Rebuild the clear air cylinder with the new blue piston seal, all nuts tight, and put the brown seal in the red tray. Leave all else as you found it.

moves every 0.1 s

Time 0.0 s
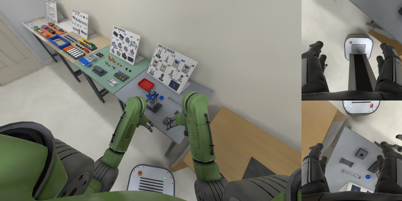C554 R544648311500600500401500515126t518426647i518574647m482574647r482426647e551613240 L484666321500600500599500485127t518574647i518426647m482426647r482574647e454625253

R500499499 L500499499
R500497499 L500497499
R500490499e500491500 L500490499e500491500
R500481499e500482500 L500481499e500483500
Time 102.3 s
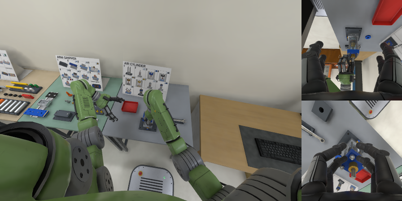C554 R504666330500600500411500453020t519481647i518518646m482519646r482481647e538624264 L447656345564576490515500599127t518574647i518426647m482426647r482574647e440610282

R495499497500540501500
R495500497500541500500
R495500498500538500500
R497500499500524500500
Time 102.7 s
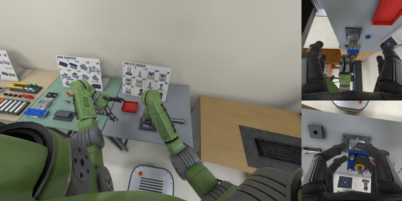C554 R502666329500600500400500501020t519481647i518518646m482519646r482481647e537627264 L447656345564576490515500599127t518574647i518426647m482426647r482574647e440610282

R499499499
hold
R501499499500500501500
hold
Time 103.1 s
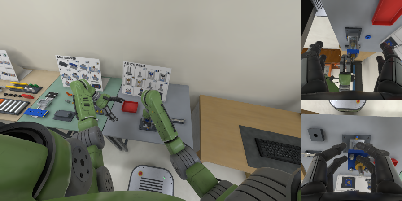C554 R501666329499600500400499510020t519481647i518518646m482519646r482481647e537627265 L447656345564576490515500599127t518574647i518426647m482426647r482574647e440610282

R501499499500500500500
hold
hold
Rt500503500i500498500m500497500r500503500
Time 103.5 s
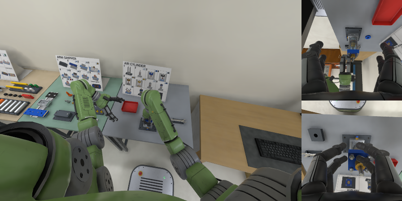C554 R501666329500600500400500510020t519482647i518518646m482519646r482481647e536627265 L447656345564576490515500599127t518574647i518426647m482426647r482574647e440610282

Rt500505500i500496500m500495500r500505500
Rt500505500r500505500
Rt500504500i500496500m500496500r500505500
Rt500508497i500488496m500488495r500513495
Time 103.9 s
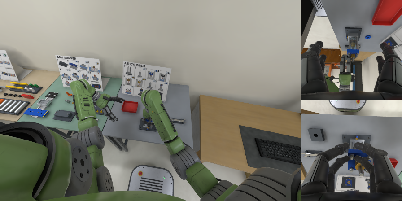C554 R501666329500600500400500510010t519487646i518513646m482514646r482486647e536627265 L447656345564576490515500599127t518574647i518426647m482426647r482574647e440610282

Rt500501500i500499500m500498500r500502500
Ri500501501
R501501498
Rm500502502r500499501
hold
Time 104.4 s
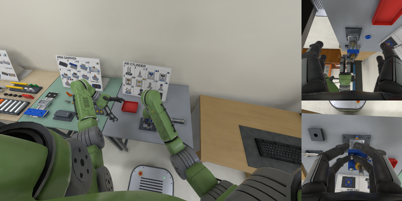C554 R501665330500600500400500510008t519488646i518512646m482512646r482488646e536627265 L447656345564576490515500599127t518574647i518426647m482426647r482574647e440610282

R502501498500497500500r500499501
R504501499500484500500
R506500499500469500500
R507500500500461500500m500499499
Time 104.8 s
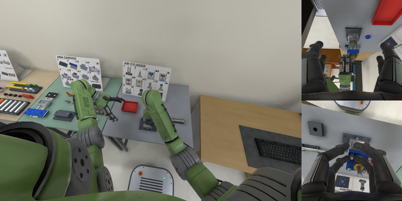C554 R503666329500600500401500488008t519488646i518512646m482513648r482487647e537626264 L447656345564576490515500599127t518574647i518426647m482426647r482574647e440610282

R507500501500459500500r500501499
R507500501500459500500
R506500502500459500500m500498499
R505500503500460500500
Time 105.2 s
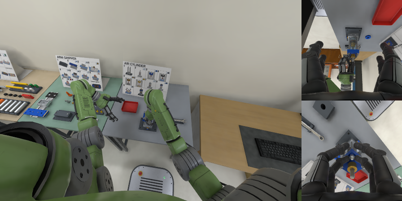C554 R505666331500600500425499434008t519488646i518512646m482514647r482487647e538624264 L447656345564576490515500599127t518574647i518426647m482426647r482574647e440610282

R505499504501460500500
R505499505501459500500m500497499r500502499
R503499505501462500500
R502499503500476500500r500501500
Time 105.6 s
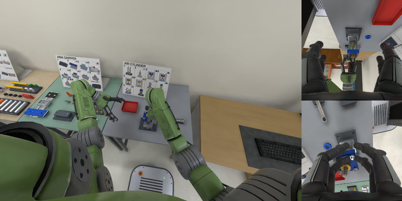C554 R506666333500600500472500404008t519488646i518512646m482514647r482488646e539621265 L447656345564576490515500599127t518574647i518426647m482426647r482574647e440610282

R501500500500490500500
Rm500496499
R501500499
Rt500497500i500503500m500500499r500497500
Rt500493500i500506500m500504499r500493500
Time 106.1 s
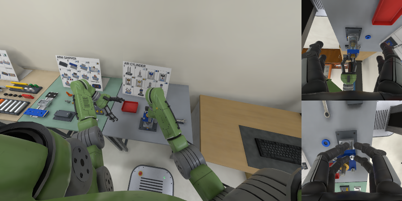C554 R506666333500600500481500402009t519487647i518513647m482513647r482487647e538620265 L447656345564576490515500599127t518574647i518426647m482426647r482574647e440610282

Rt500494500m500505499r500492500
R501499499m500505500r500496500
hold
hold
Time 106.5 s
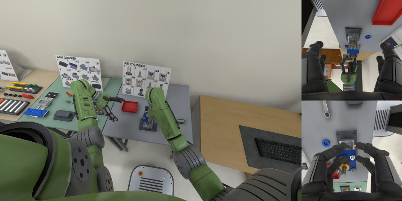C554 R506666333500600500480500402020t519482647i518518647m482518646r482481647e538620265 L447656345564576490515500599127t518574647i518426647m482426647r482574647e440610282

hold
R500499496500517500500m500500501
R499499494500533500500
R498500494500540500500
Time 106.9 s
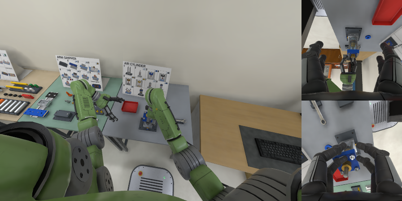C554 R506666332500600500452500412021t519481647i518518647m482519647r482481647e538622264 L447656345564576490515500599127t518574647i518426647m482426647r482574647e440610282

R497500494500540500500e499504498
R496500494500541500500
R496500494500541500500
R496499496500541500500
